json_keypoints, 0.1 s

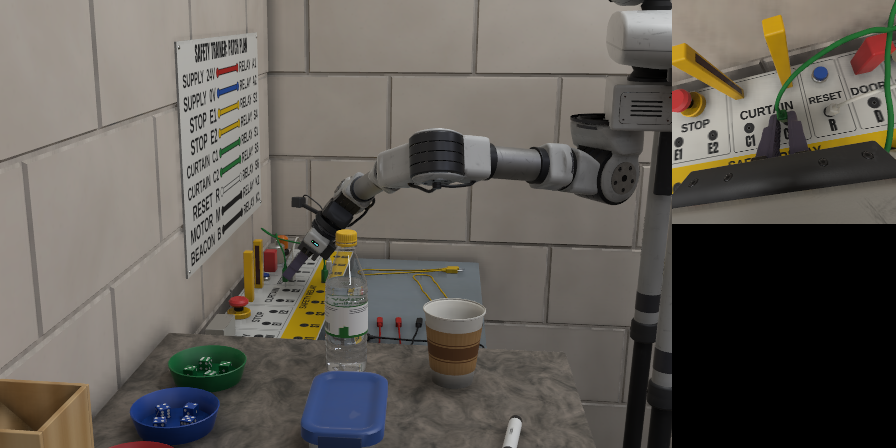R 876 -45 83, 61 6 -79, 10 -99 0, 12. Base. Camera 363 1634 641, 23 -94 -25, -97 -24 0
{"arm": {"points": [802.4, -52.2, 177.7, 874.6, -29.2, 83.3, 877.8, -60.9, 83.4]}, "base": [0.0, 0.0, 0.000]}

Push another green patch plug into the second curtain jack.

{"arm": {"points": [802.0, -53.0, 177.6, 874.6, -35.9, 83.1, 876.6, -55.8, 83.1]}, "base": [0.0, 0.1, 0.000]}
